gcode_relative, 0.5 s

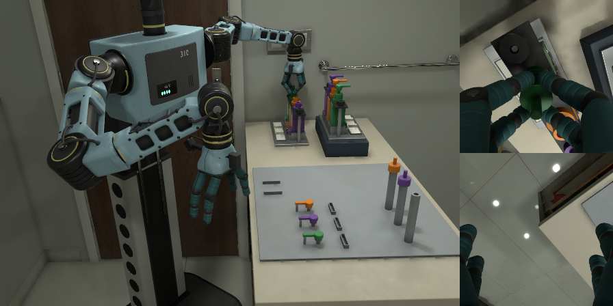R 471 -231 247, 0 0 -100, 0 100 0, 112, tips 19 -66 131, 19 66 131, -19 66 131, -19 -66 131. L 69 736 176, 0 0 -100, 98 18 0, 2, tips 19 9 130, 19 -10 130, -19 -10 129, -19 10 129. Base. Camera 984 -803 720, -58 69 -43, 78 63 -4

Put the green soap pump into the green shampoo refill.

T2 G91 G1 X-0.7 Y0.3 Z-0.4 A0.2 B-0.1 C-52.3 S0.0
T2 M100 (thumb) 0.7 -1.1 -0.2
T2 M100 (index) 1.0 0.2 -0.1
T2 M100 (middle) 0.0 0.0 -1.0
T2 M100 (ring) 0.0 -0.1 -1.0
